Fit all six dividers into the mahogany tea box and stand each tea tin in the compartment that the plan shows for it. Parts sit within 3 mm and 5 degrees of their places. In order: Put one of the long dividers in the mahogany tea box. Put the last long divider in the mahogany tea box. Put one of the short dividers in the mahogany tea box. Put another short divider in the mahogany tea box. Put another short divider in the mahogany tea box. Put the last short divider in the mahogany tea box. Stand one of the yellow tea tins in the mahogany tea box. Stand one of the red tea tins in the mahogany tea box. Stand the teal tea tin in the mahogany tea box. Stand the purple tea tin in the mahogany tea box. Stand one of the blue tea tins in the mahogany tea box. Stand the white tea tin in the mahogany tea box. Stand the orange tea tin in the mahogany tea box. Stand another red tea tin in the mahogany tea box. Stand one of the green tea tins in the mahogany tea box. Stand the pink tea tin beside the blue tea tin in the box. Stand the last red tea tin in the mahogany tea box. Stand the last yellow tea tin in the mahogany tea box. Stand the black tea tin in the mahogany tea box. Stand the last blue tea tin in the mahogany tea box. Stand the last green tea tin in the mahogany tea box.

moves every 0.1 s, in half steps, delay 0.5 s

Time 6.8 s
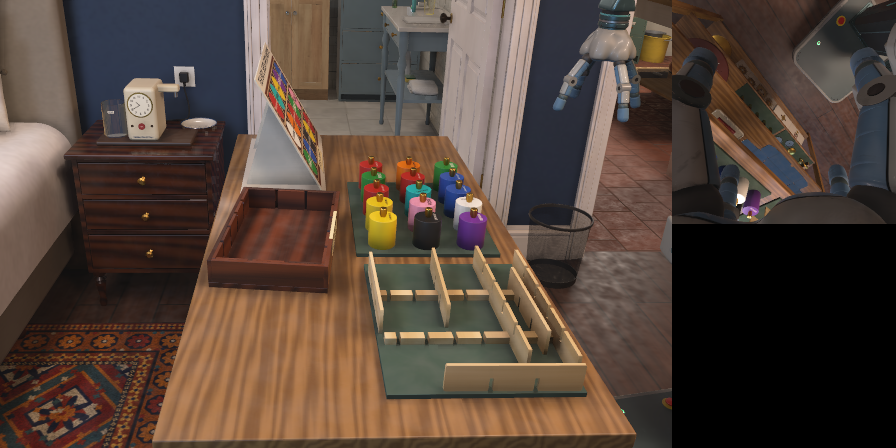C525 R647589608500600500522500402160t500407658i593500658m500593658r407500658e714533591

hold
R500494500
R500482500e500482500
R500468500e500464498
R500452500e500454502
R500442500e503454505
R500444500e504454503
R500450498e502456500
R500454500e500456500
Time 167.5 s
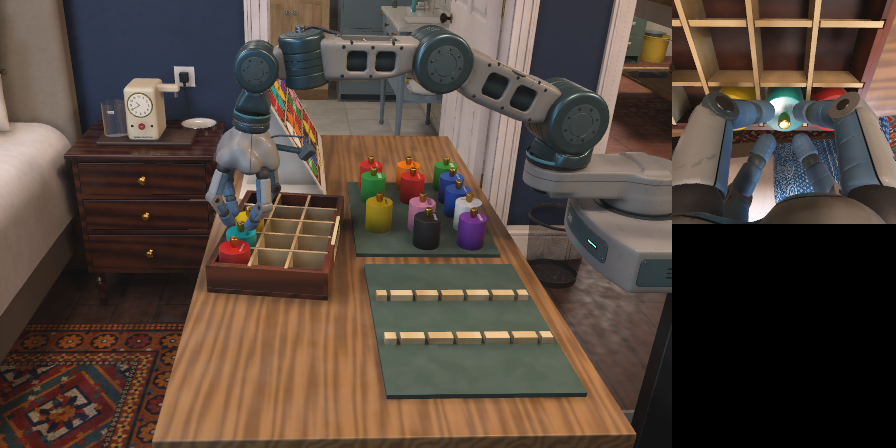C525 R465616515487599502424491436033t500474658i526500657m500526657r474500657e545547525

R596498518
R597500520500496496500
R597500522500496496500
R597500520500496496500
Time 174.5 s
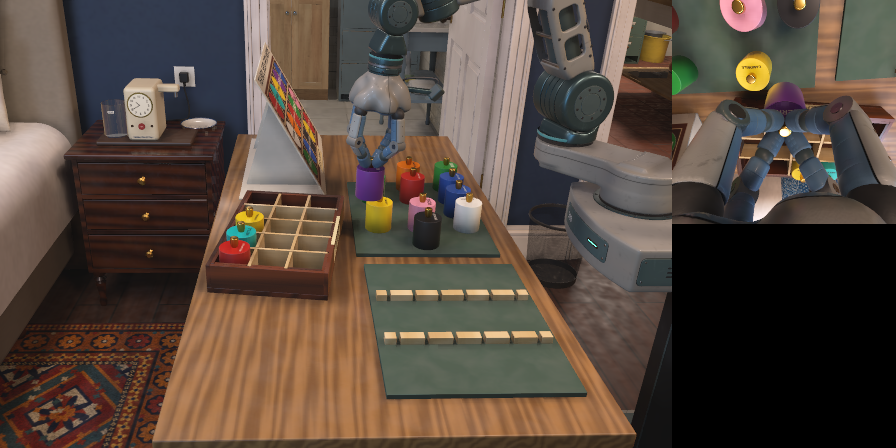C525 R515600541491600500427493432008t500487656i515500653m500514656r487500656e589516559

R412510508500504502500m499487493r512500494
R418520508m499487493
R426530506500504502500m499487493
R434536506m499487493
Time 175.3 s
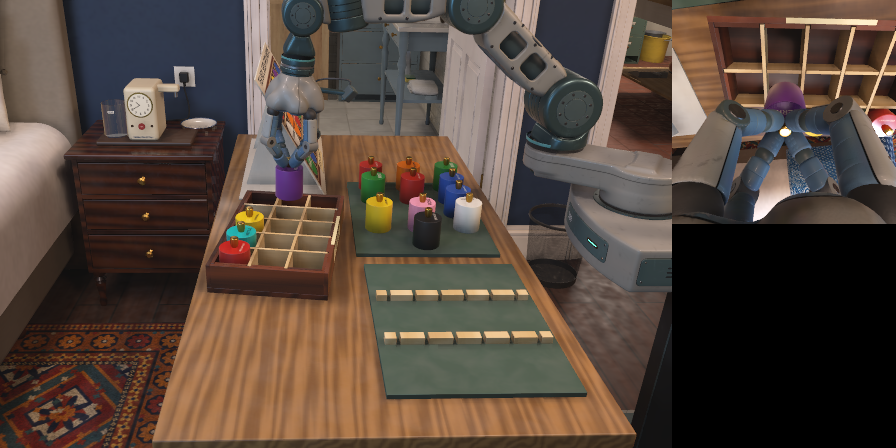C525 R479604545491600500424493435008t500487656i515500653m500514656r487500656e556535551

R486502500m498487493
R496500500500502502500m498487493
Rm498487493
Rm498487493
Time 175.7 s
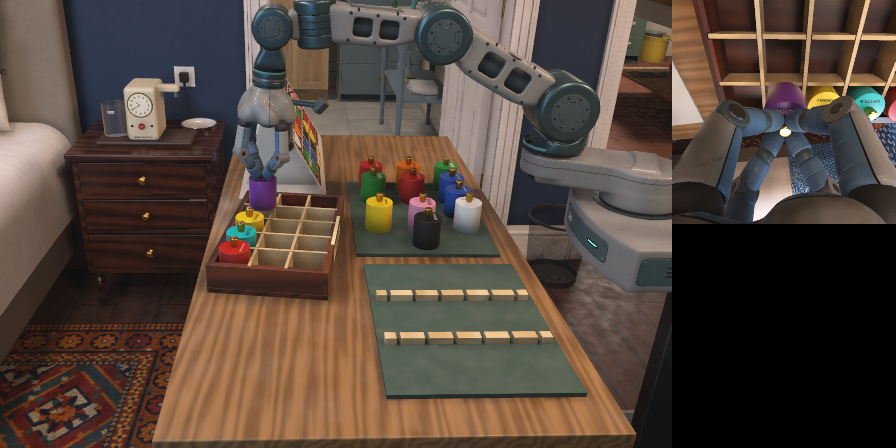C525 R468609546491600500424493436008t500487656i515500653m500514656r487500656e546547548

Rm498487493
Rm498487493
R500498502502500500500m498487493
R498502502504500498500m498487493
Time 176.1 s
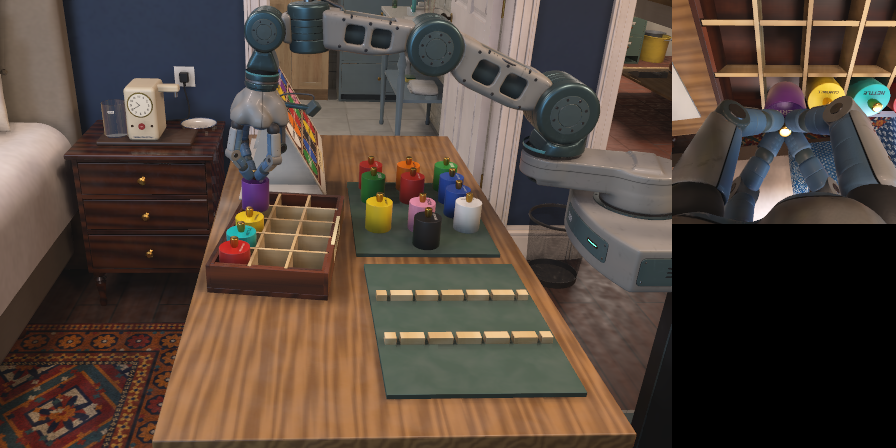C525 R466609546490600500423492436008t500487656i515500653m500514656r487500656e545549547

R500506500506500498500i492500496m498487493
R500510498504500498500m498487493
R502510500m498487493e496510494
R502512502m497487493
R502512500m497487493
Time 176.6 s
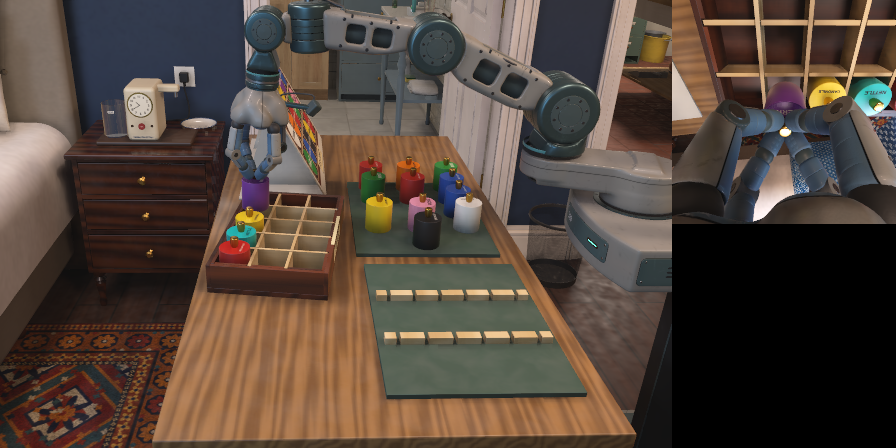C525 R466609546491600501423493436008t500487656i515500653m500514656r487500656e544550546

R502510498m497487493
R500510498m497487493
R500510500m497487493
R500510500m497487493
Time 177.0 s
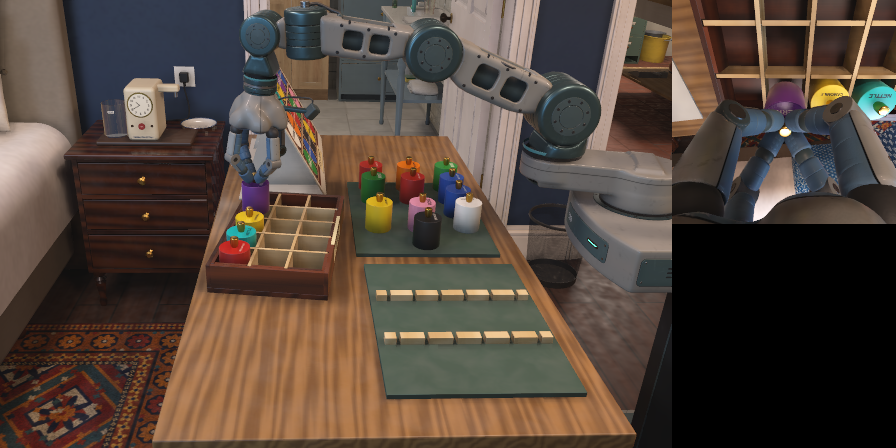C525 R466611546492600503423495436008t500487656i515500653m500514656r487500656e543551544

R500510500m497487493
R500510502m497487493r512500493
R500510500t499509496m497487493
R500510500t499509496m497487493
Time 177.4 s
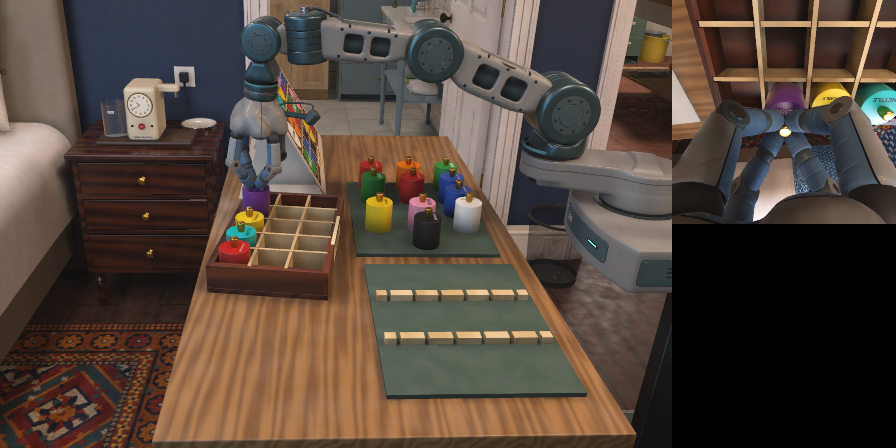C525 R466614546492600503423495436008t500487656i515500653m500514656r487500656e544552545

R500510500t499509495m497487493
R500510500t499509495m497487493
R500510500t499509495m497487493
R500510500t499509495m497487493
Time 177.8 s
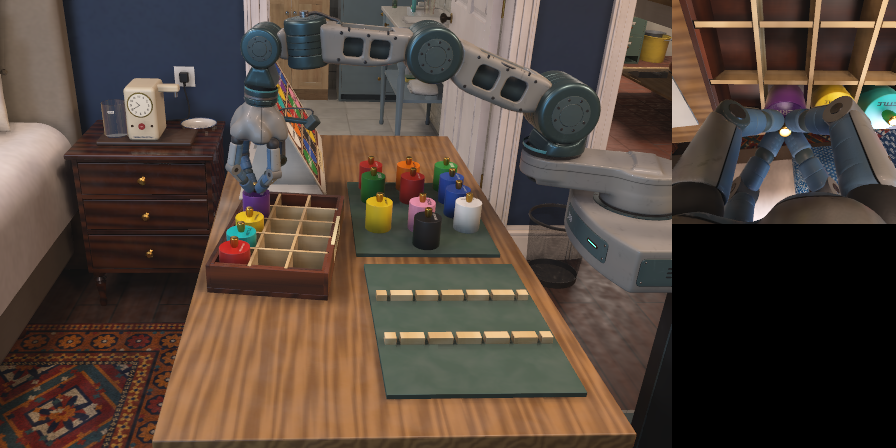C525 R466616546492600503423495436008t500487656i515500653m500514656r487500656e544552545

R500510500t499509495m497487493
R502512500t499509495m497487493
R502512500t499509495m497487493
R500510500t499509495m497487493
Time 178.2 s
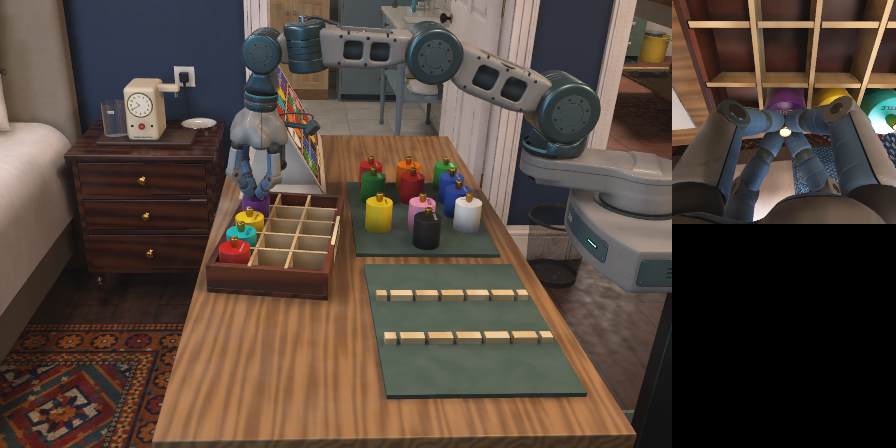C525 R466618546492600503423495436008t500487656i515500653m500514656r487500656e544553546

Rt499509495m497487493
Rt499509495m497487493
Rt499509495m497487493
Rt499509495m496487493
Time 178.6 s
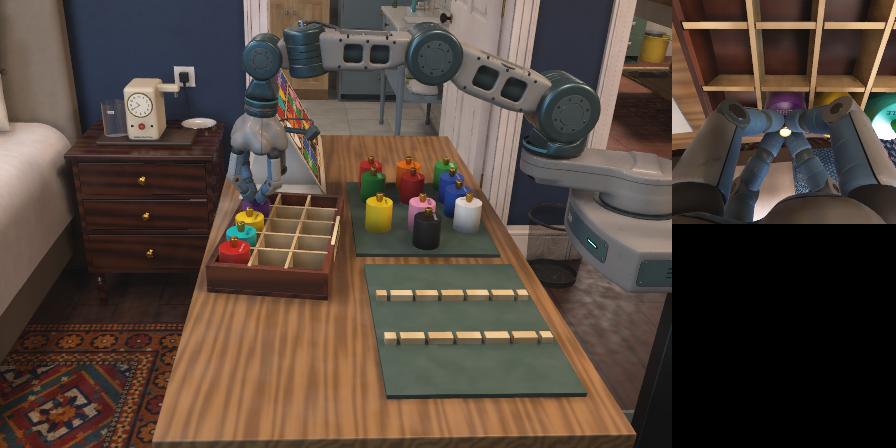C525 R466621546492600503423495436008t500487656i515500653m500514656r487500656e544553546

R500502500t499507496i493500496m497489494r510500494
Rt500503499i497500499m499495498r504500498
Rt500499500i501500500m500501500r499500500
Rt500497500i503500500m500503500r497500500
Rt500495500i505500500m500505500r496500500
Rt500489501i512500502m500510500r489500500
Rt500487502i511500503m500510501r489500501
Rt500486502i506500503
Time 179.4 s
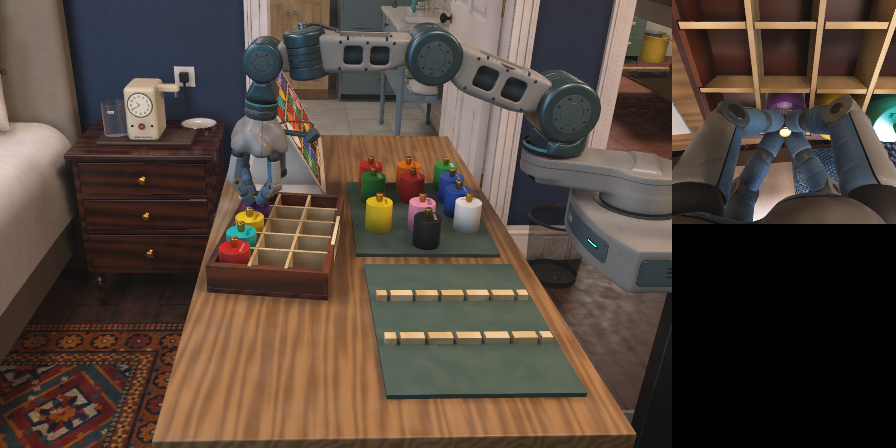C525 R466622546492600503423495436010t500486656i516500653m500515656r486500656e544553546

Rt500488502i502500503r496500501
Ri506500503
R500502500t500504499i499500500m500493498r507500498
R500500502t500513497i493500497m500486495r514500495
R500496500t500516495i487500494m500482492r518500492
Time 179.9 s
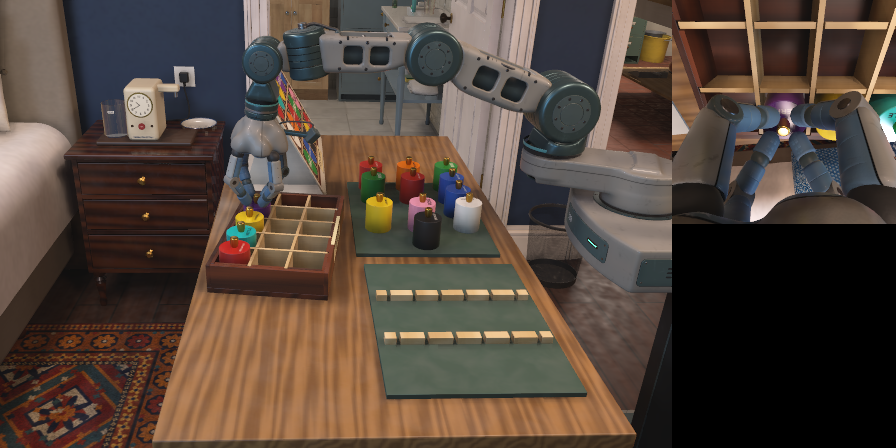C525 R466621546492600503423495436031t500475656i525500655m500525657r475500657e544553546

R500488500r513500494
R502480500t500494503i507500504m500511504r488500504
R506474500t500490505i512500506m500517507r483500507
R512468502t500490504i513500506m500518507r482500506
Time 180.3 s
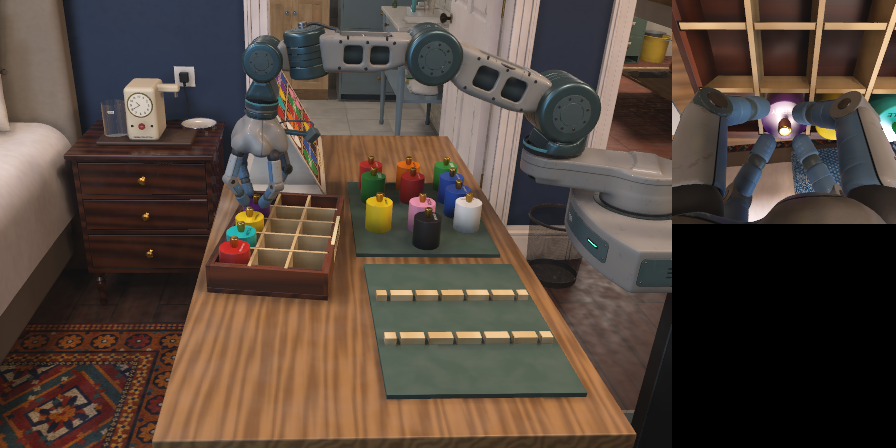C525 R467621546492600503423495436034t500471657i525500656m500524656r477500656e544553546

R532470505500498500500t500497501i505500502m500508502r493500502
R554474513m500501500r499500500
R575480520500498500500e569436544
R589484524498498500500
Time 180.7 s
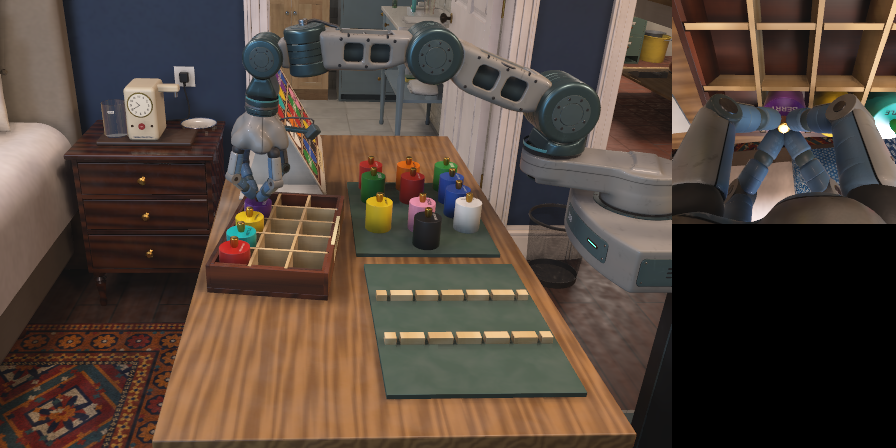C525 R467618546492600503423495436025t500476656i522500656m500520655r479500655e545551546

R595492526498496498500i499500500r501500500
R595496524498496498500
R595500522498496498500
R597500524498496498500
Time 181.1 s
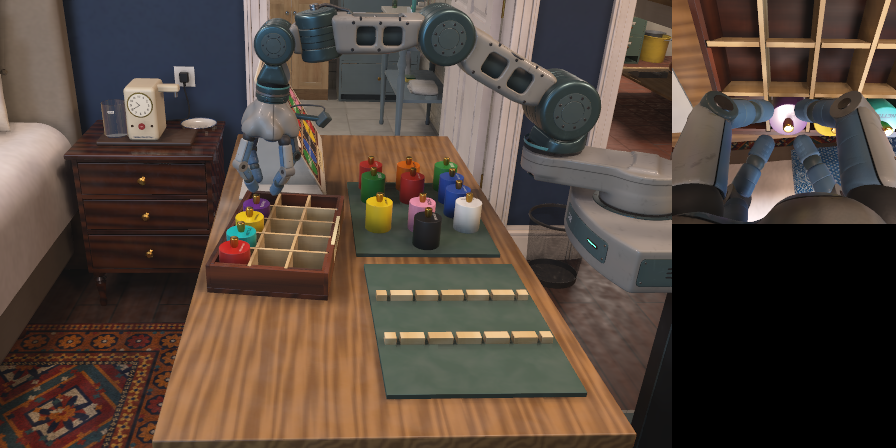C525 R475613548491600503424495436036t500473658i528500658m500528657r472500658e555540552

R595498524500496498500
R591498522500496498500
R591500522
R595498524498496500500
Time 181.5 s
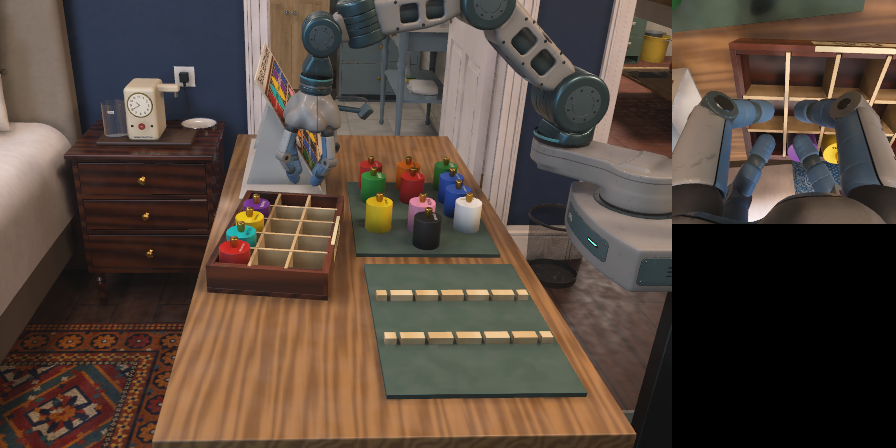C525 R497612553490600502426494433035t500473658i527500658m500527657r473500658e573527561

R595498524
R595500524500496498500
R593500524500496498500
R591500522498496498500
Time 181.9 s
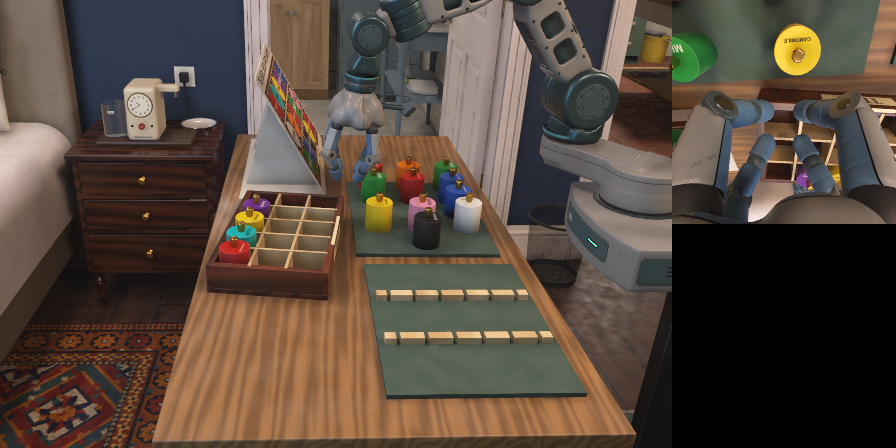C525 R515611557490600502427494432035t500473658i527500658m500527657r473500658e590519566

R591500524498496498500
R591500524500496498500
R583504520
R570508518500498498500
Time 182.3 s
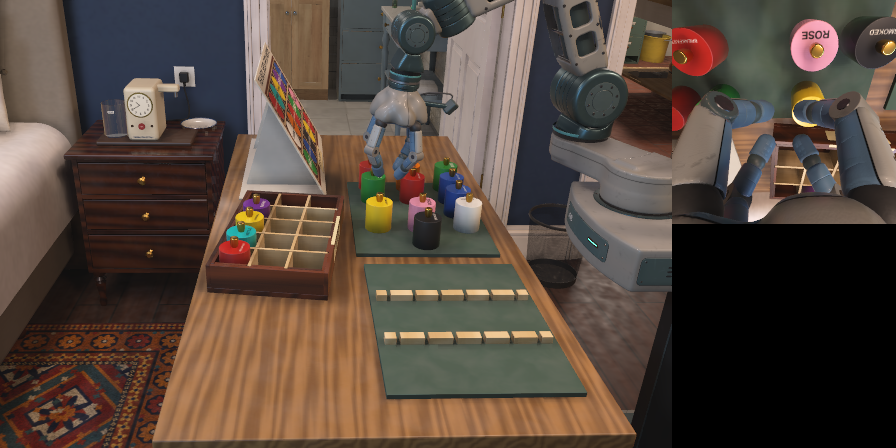C525 R535611562490599501429493430035t500473658i527500658m500527657r473500658e608513571

R554514515
R540518511
R530518507
R522514505500498500500
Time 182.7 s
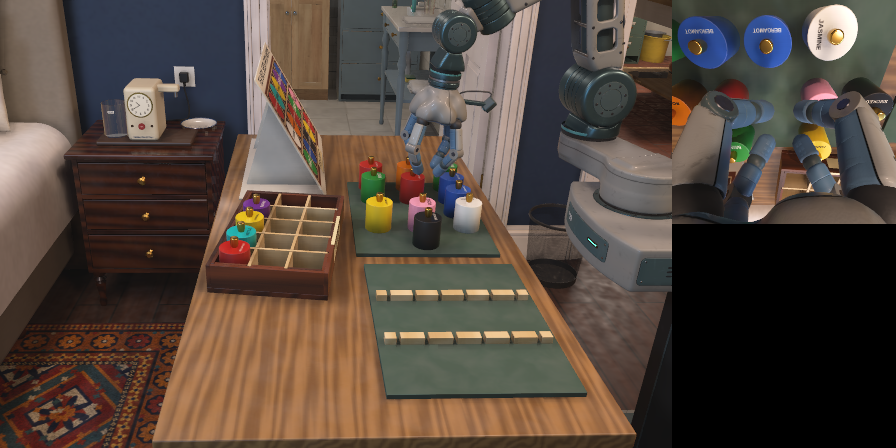C525 R555611567489599500431493428035t500473658i527500658m500527657r473500658e625510575

R514508504
hold
hold
hold
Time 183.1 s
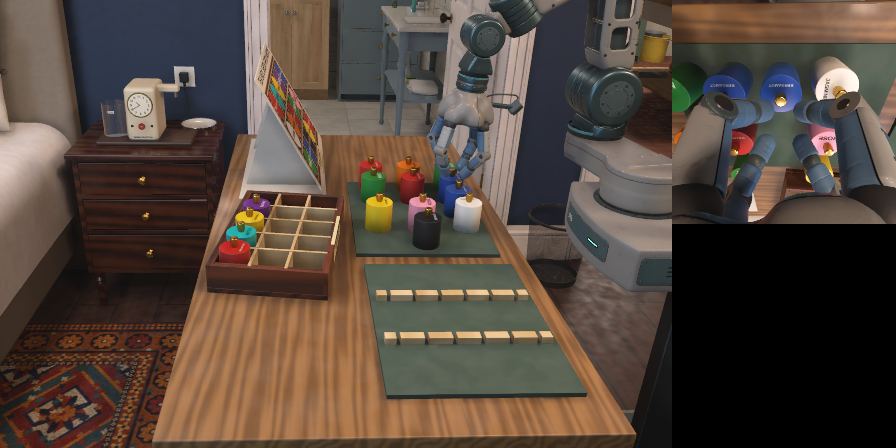C525 R566615570490599500432493427035t500473658i527500658m500527657r473500658e632510576

hold
R498504500
R496512500
R496520500
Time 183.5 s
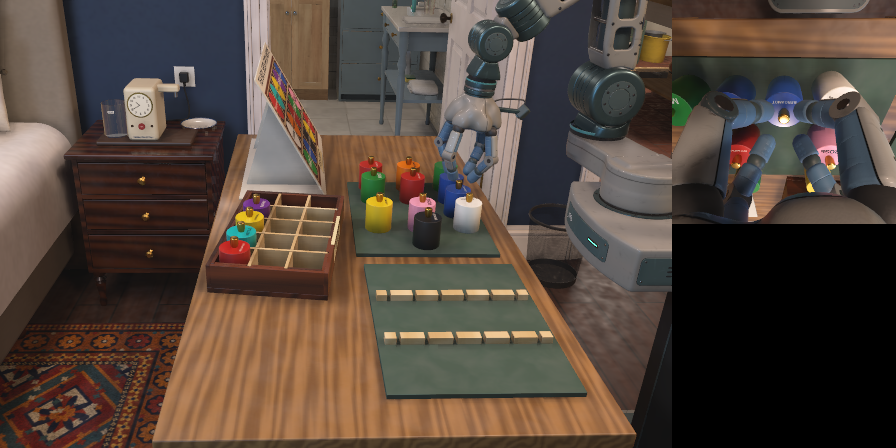C525 R568616571490599500432493427035t500473658i527500658m500527657r473500658e634510576

R498524498
R498520498
R500516500
Re498506502
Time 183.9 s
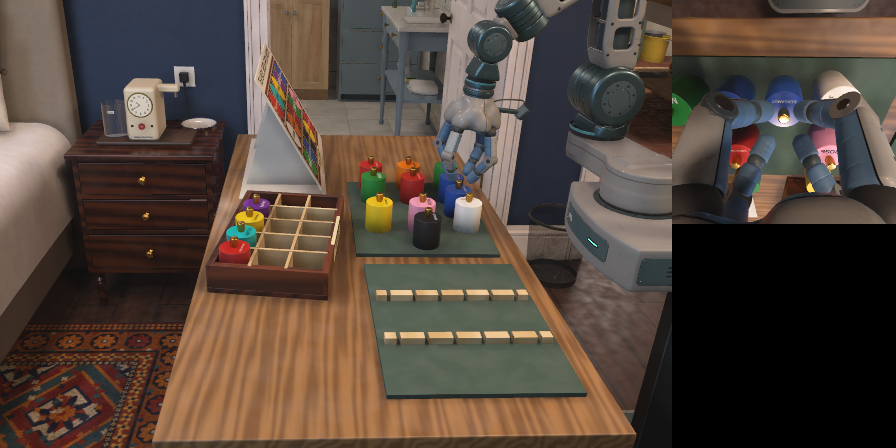C525 R568617571490599500432493427035t500473658i527500658m500527657r473500658e632510576

R500504500
hold
R498504500498500500500t500504501m500495500r505500500
hold
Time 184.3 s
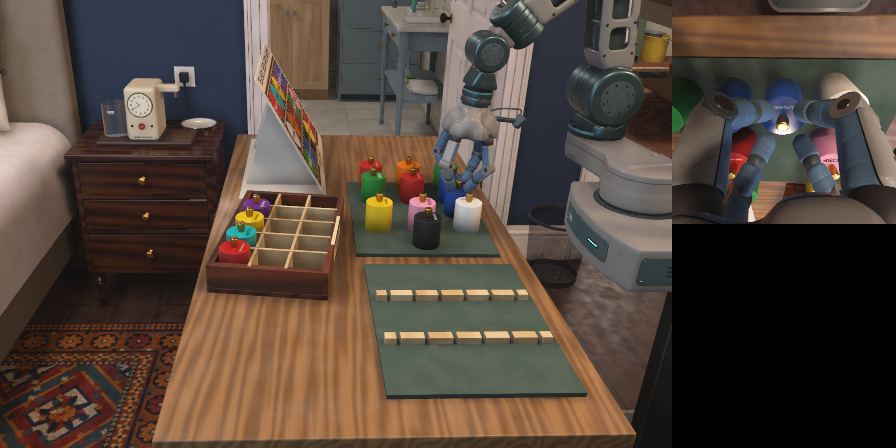C525 R567621571490599500432493427035t500474657i527500658m500527657r473500658e629510576

Rr505500500
Rt500505500m500495500r505500500
Rt500505500m500495500r505500500
R500504498t500505500r505500500
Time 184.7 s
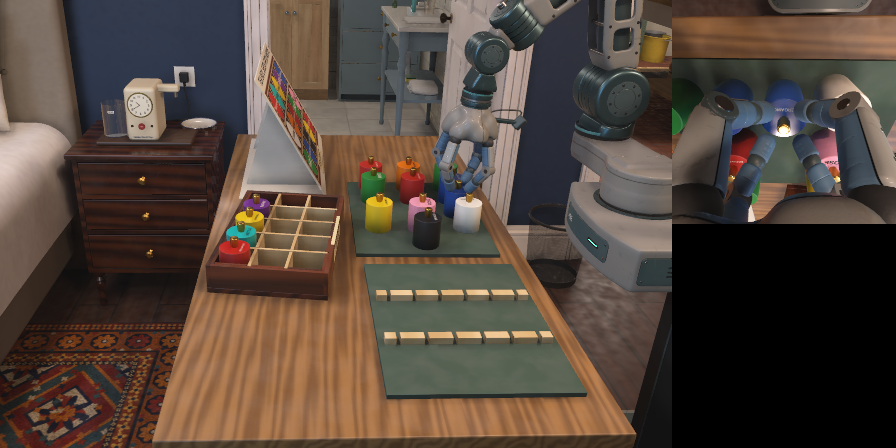C525 R568622571490600500432493427031t500476657i527500658m500525657r475500658e629510576

Rt500504500m500495500r505500500
Rt500504501m500495500r505500500
Rt500499500i497500499m500499499r502500499
Rt500503498i491500496m500494496r507500496
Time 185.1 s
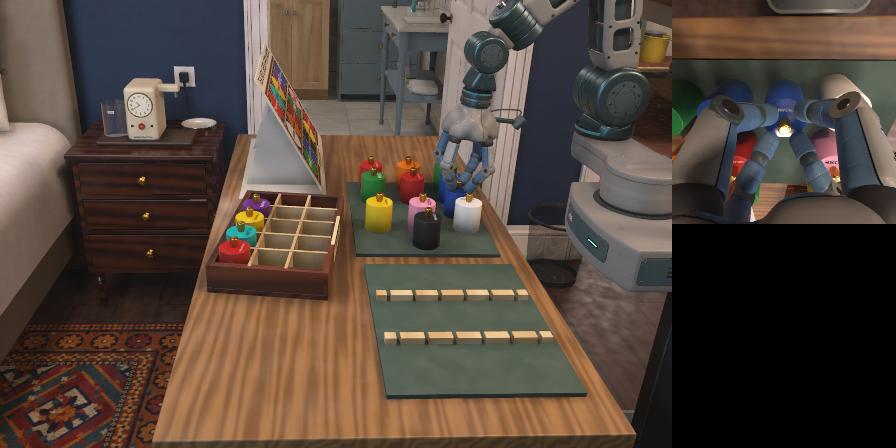C525 R568622571490600500432493427020t500481657i527500658m500520657r480500658e629511576

Rt500507495i484500493m500488492r512500492
Rt500510494i480500491m500484491r516500491
Rt500509495m500486493r514500492
Rm500487493
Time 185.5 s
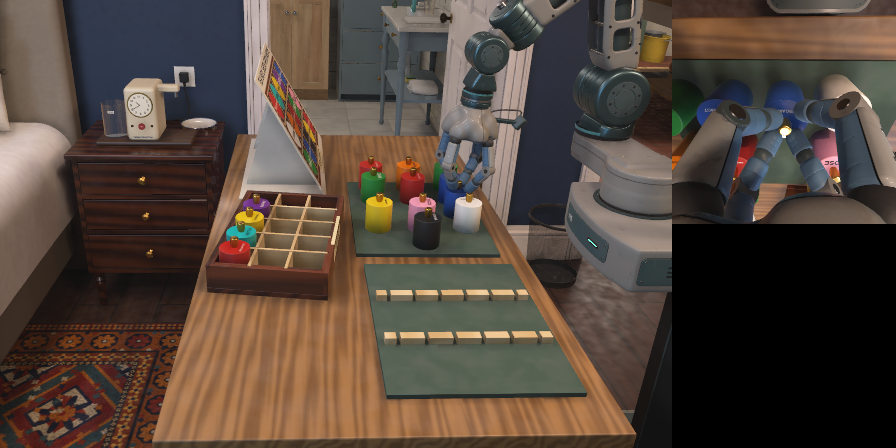C525 R568622571490600500432493427012t500485657i527500658m500516657r485500657e629511576

R498496500t500507497i482500492m500489494r512500494
R498490500t500508496i481500491m500487493r513500493
R498476500t500506497i485500494m500489495r511500495
R500458500t500504498i496500498m500492496r504500498
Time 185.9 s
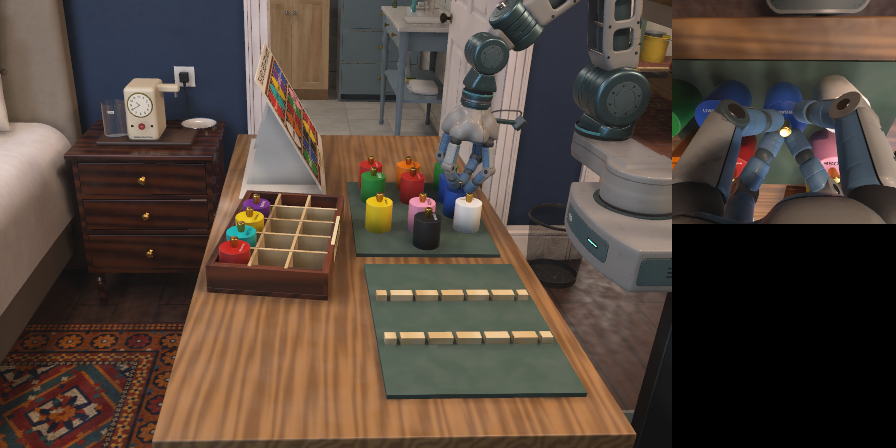C525 R568622570490600499432493427008t500487655i526500657m500514655r487500656e629511576

R498446500
R492440498t500505497i494500497m500491495r505500497
R476448497t500507497i492500496m500489494r507500496
R454462495500502500500t500508496i490500495m500488493r509500495
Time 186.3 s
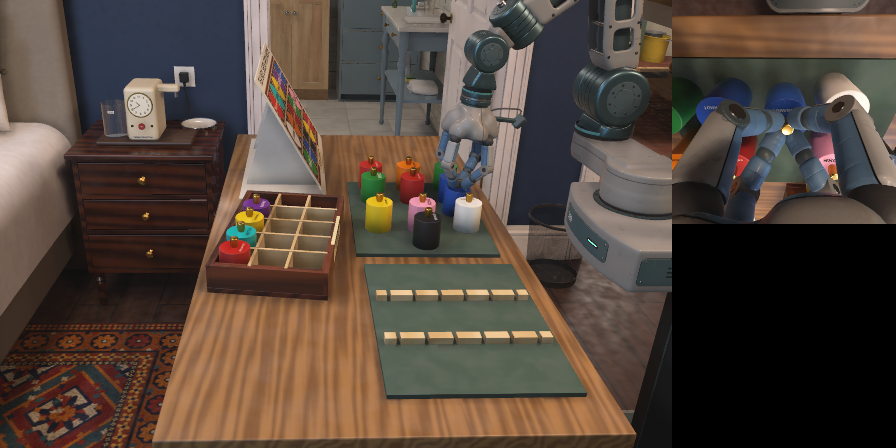C525 R567618571490599499432493427008t500487655i518500654m500514655r490500655e631510576

R434480492i489500495m500487493
R422492490500504500500
R416500488
R412502490500504500500r509499495
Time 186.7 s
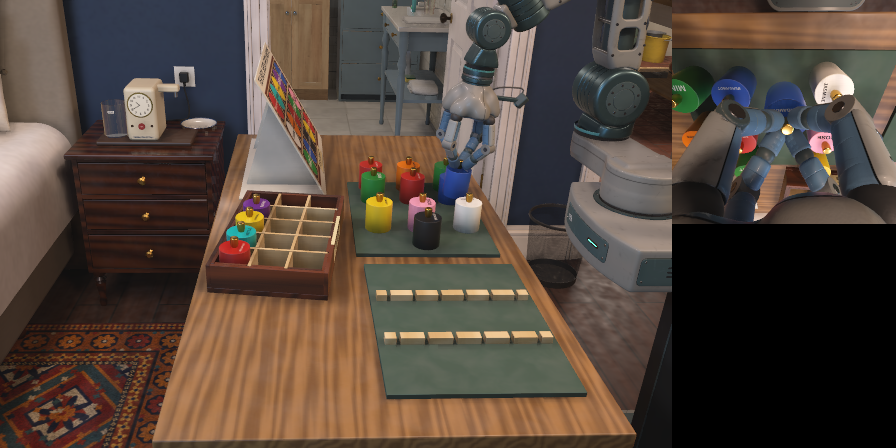C525 R564607570489599499432492427008t500487655i518500654m500514655r490500655e636510577

R412502490502504500500
R412502488502504502500
R412502488500504502500
R412504490
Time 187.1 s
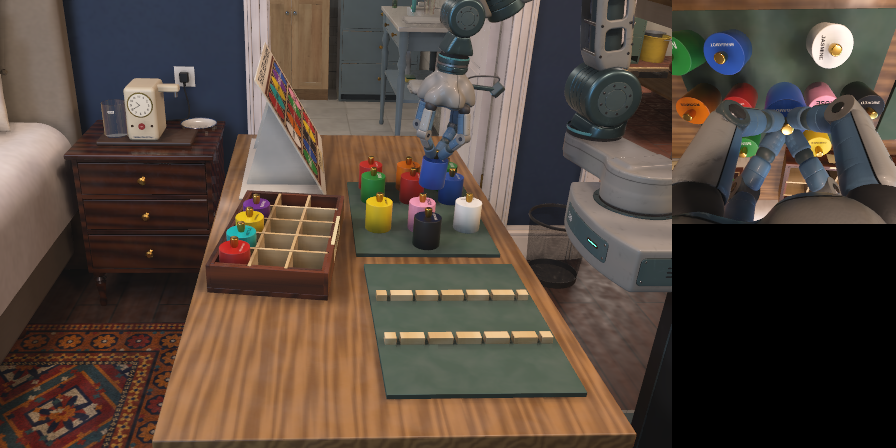C525 R549605568490600499431493428007t500487655i518500655m500513655r490500655e622511575

R412504490500504502500
R412504488i489499494r508499495e426534486
R412502488500504502500
R412502490
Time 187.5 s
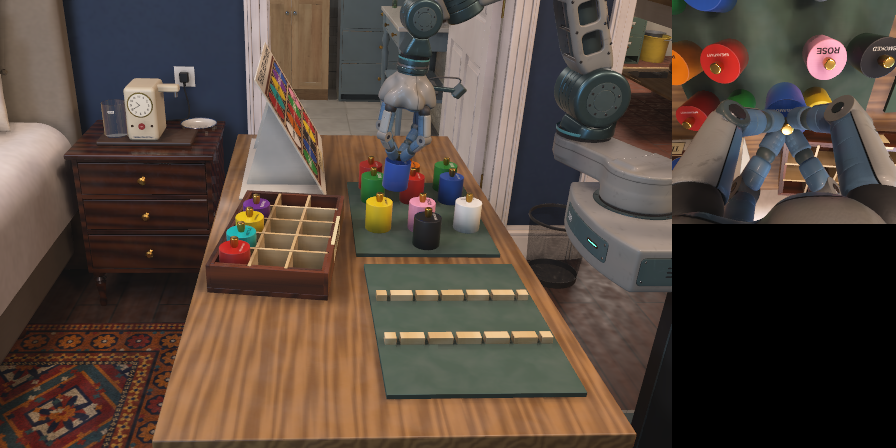C525 R528606566491600500428493431007t500487655i518500655m500513655r490500655e603514572

R412502490500504502500
R414504490502504502500i489499494m501487493r508499496
R414504490502504502500
R412504490
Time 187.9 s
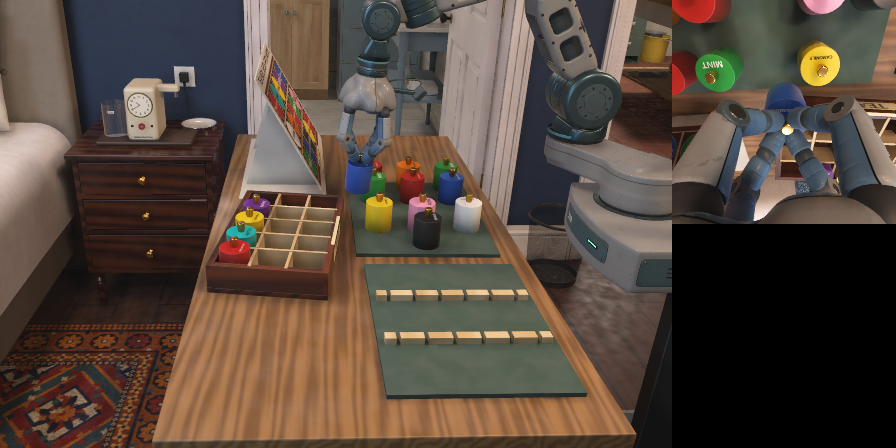C525 R509606564491600500426493433007t500487655i518500654m500513655r490500655e586521569

R414502490500504502500
R418502490i488499494m501487493r507499496
R428504494i488499494m501487493r507499496
R440506497i488499493m501487493r507499496
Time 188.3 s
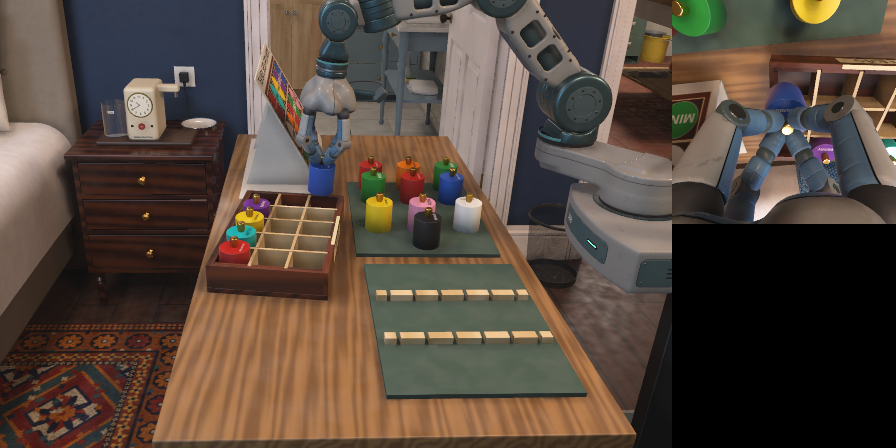C525 R490607562491600500425493435007t500487655i518500654m500513655r490500655e570529564

R454506503500502502500i488499493m501487493r507499496
R468504503i488499493m501487493r507499496
R480502502i488499493m501487493r507499496
R490500500i488499493m501487493r507498496
